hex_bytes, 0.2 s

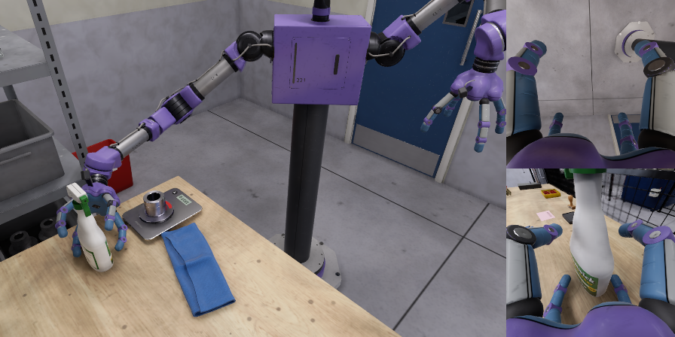R -447 732 722, 20 28 -94, -73 68 5, 140, tips 0 -80 179, 80 0 179, 0 79 179, -79 0 179. L 633 517 972, 0 100 0, -100 0 5, 195, tips 0 110 179, 110 0 179, 0 -110 179, -110 0 179. Camera 816, 0 57 82, 100 0 0

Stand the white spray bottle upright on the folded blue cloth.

8008008008008008005208008388017C98008008007BC8008378008007FF800800800800800000800800800800800800800800800800800800
